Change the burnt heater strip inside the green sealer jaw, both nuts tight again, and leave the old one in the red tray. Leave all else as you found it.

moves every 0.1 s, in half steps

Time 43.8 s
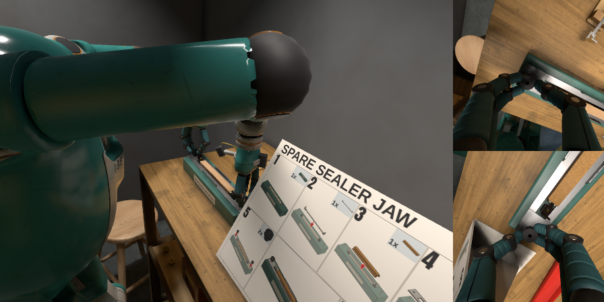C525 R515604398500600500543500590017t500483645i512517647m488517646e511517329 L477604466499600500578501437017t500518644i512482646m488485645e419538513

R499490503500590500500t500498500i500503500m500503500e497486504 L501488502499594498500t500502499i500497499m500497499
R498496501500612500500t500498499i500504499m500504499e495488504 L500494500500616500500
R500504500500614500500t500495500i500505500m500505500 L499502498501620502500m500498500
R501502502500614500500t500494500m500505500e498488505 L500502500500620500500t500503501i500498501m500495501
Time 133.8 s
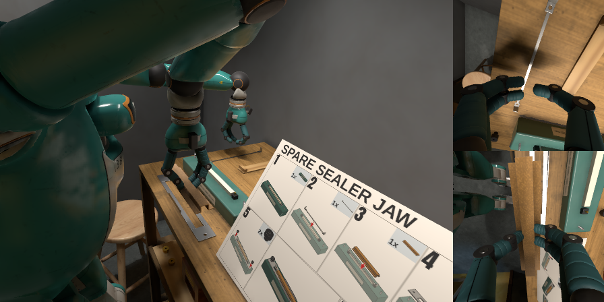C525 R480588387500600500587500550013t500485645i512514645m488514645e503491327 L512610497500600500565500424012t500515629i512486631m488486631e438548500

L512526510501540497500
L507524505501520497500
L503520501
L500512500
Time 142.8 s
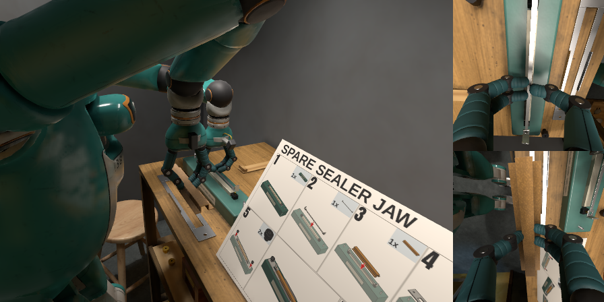C525 R480588387500600500587500550013t500485645i512514645m488514645e503491327 L496605433500600500413500452000t500510629i512493631m488493630e449550490

L496510500
L497506499
hold
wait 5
L504502500500498500500
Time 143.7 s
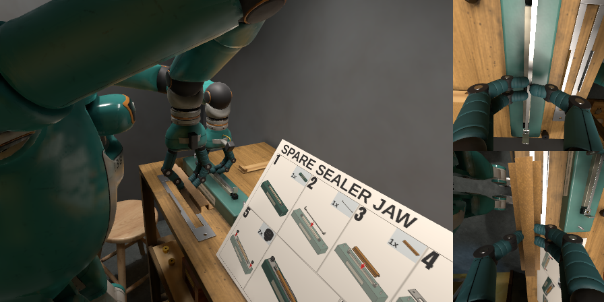C525 R480588387500600500587500550013t500485645i512514645m488514645e503491327 L495607433500600500412500452000t500510629i512493631m488493630e448551491

L509502500500496500500
L506504499
L502506499
L498508501
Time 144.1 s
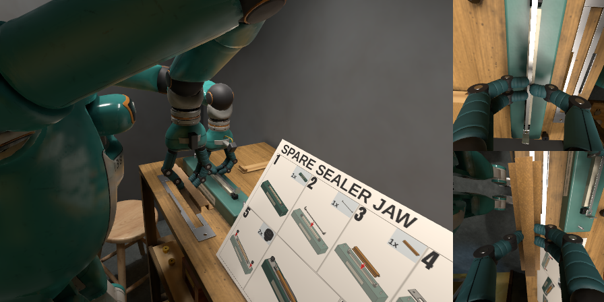C525 R480588387500600500587500550013t500485645i512514645m488514645e503491327 L496607432500600500413500450000t500510629i512493631m488493630e449551490

L500508500
L500506500
hold
hold
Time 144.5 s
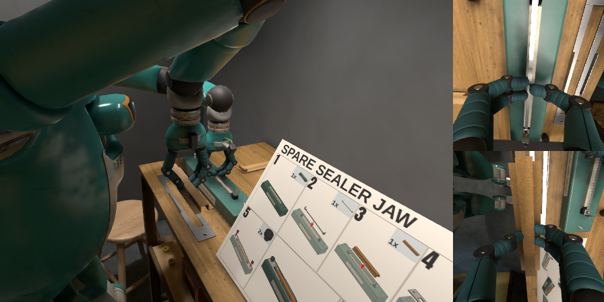C525 R480588387500600500587500550013t500485645i512514645m488514645e503491327 L496609433500600500413500451000t500510629i512493631m488493631e448552490

Li500505497m500503499
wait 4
L499502498
hold
L497504499
hold
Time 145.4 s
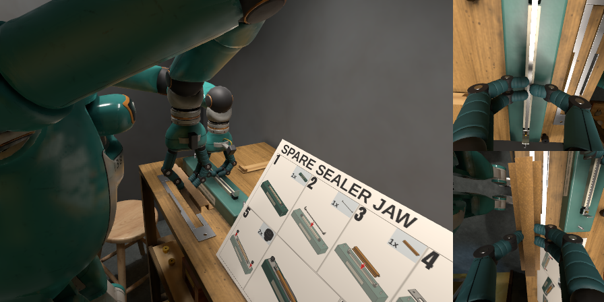C525 R480588387500600500587500550013t500485645i512514645m488514645e503491327 L496609432500600500413500451000t500510629i512493631m488493631e448552490

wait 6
Lt500498499i500503499m500502500
Lt500499500i500501500m500501500
Lt500502500i500498500m500498500
Lt500503500i500497500m500497500
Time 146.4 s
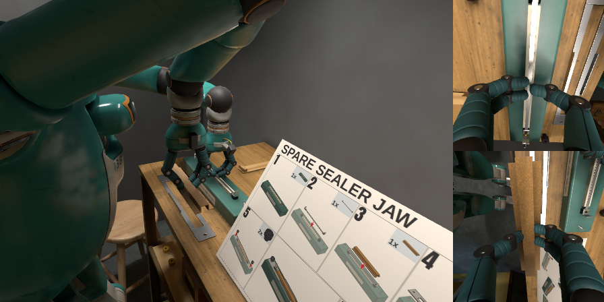C525 R480588387500600500587500550013t500485645i512514645m488514645e503491327 L496609432500600500413500451001t500510629i512493631m488493631e448552490

Lt500505500i500495500m500495500
Lt500506500i500493500m500493500
Lt500505500m500494500
Lt500502500m500495500
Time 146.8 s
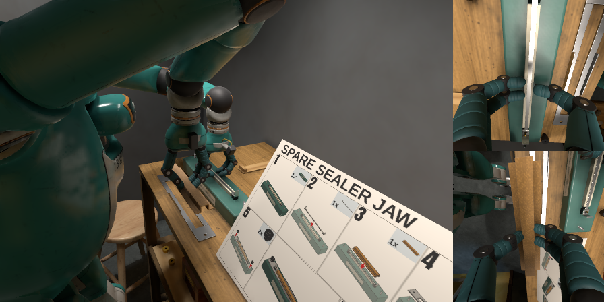C525 R480588387500600500587500550013t500485645i512514645m488514645e503491327 L496609432500600500413500450012t500516629i512487630m488487630e448552490

hold
Lt500499500m500500501
L502498499m500501500
R500498500 L502494499
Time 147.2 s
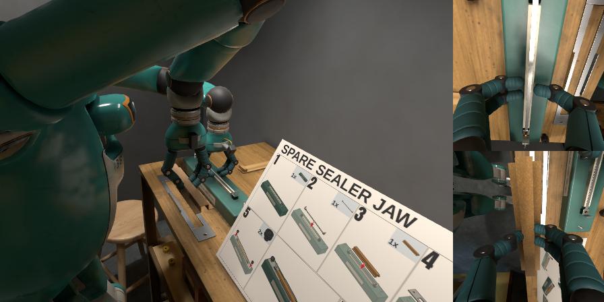C525 R480588387500600500587500550013t500485645i512514645m488514645e503491327 L496609432500600500413500450014t500516629i512485630m488485631e448552490

L502484499
R500498500 L500472500
L493458504
L481450511
